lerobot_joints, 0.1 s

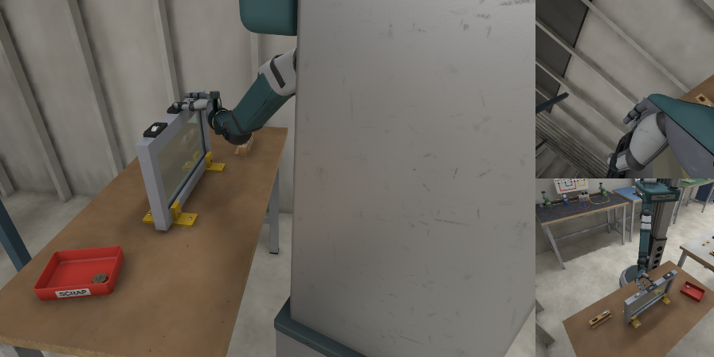R joints -70 134 0 -47 93, 280 696 1011, -29 95 7, 96 29 -1, 38, tips 12 11 124, 15 85 125, 7 44 74. Torso joints 985. Base. Camera -419 -24 1343, 72 45 -53, 52 -86 -2
{"j1.pos": -69.8, "j2.pos": 134.0, "j3.pos": 0.4, "j4.pos": -47.4, "j5.pos": 92.6, "grip.pos": 40, "thumb_x.pos": 12.1, "thumb_y.pos": 11.1, "thumb_z.pos": 123.8, "index_x.pos": 15.0, "index_y.pos": 85.0, "index_z.pos": 125.3, "middle_x.pos": 6.5, "middle_y.pos": 43.8, "middle_z.pos": 74.0, "t1.pos": 985.4, "forward.pos": 0.0, "left.pos": 0.0, "turn_left.pos": 0.0}

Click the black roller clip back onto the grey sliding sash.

{"j1.pos": -69.8, "j2.pos": 133.2, "j3.pos": 2.4, "j4.pos": -48.7, "j5.pos": 92.4, "grip.pos": 38, "thumb_x.pos": 9.7, "thumb_y.pos": 12.5, "thumb_z.pos": 123.5, "index_x.pos": 15.6, "index_y.pos": 85.6, "index_z.pos": 125.6, "middle_x.pos": 6.5, "middle_y.pos": 43.8, "middle_z.pos": 74.1, "t1.pos": 995.0, "forward.pos": -0.2, "left.pos": 0.0, "turn_left.pos": 0.0}
